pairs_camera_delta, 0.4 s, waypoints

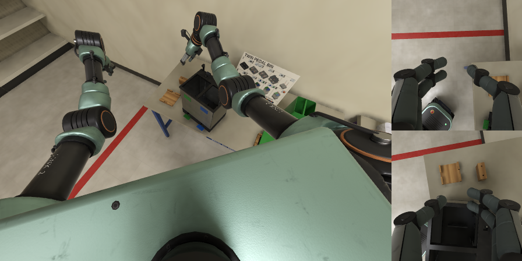R -53 -390 726, -38 12 92, 59 -74 34, 32, tips 0 -25 145, 12 24 146, -12 24 146. L -466 -281 679, -39 13 91, 56 -75 35, 31, tips 0 25 146, 12 -23 146, -12 -24 147. Base. Camera 909, 0 -41 -91

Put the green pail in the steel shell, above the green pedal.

R: position x=+1 y=+0 z=+0 rotation rx=+0.0 ry=-0.1 rz=+0.0 grip=+1 thumb thumb_x=+0 thumb_y=-1 thumb_z=+0 index index_x=+0 index_y=+0 index_z=+0 middle middle_x=+0 middle_y=+0 middle_z=+0 | L: position x=+0 y=+0 z=+0 rotation rx=+0.0 ry=-0.1 rz=+0.0 grip=+1 thumb thumb_x=+0 thumb_y=+0 thumb_z=+0 index index_x=+0 index_y=+0 index_z=+0 middle middle_x=+0 middle_y=+0 middle_z=+0 | base forward=+10 left=-6 turn_left=-9.7
